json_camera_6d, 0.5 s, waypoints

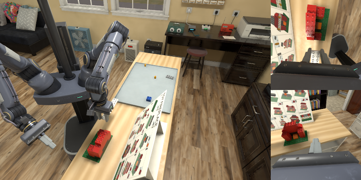R -372 253 676, 74 67 4, -49 58 -66, 0. L -166 147 781, 0 74 67, -94 -22 24, 31. Base. Camera 765, 0 -75 -66
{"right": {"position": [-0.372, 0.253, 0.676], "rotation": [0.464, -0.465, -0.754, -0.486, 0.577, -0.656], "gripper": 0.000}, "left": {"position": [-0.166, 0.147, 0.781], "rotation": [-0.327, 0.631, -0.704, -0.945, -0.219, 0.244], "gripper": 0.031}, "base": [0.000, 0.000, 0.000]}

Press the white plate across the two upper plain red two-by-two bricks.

{"right": {"position": [-0.372, 0.253, 0.676], "rotation": [0.464, -0.466, -0.754, -0.486, 0.578, -0.656], "gripper": 0.001}, "left": {"position": [-0.226, 0.241, 0.682], "rotation": [-0.328, 0.628, -0.706, -0.945, -0.217, 0.246], "gripper": 0.001}, "base": [0.000, 0.000, 0.000]}
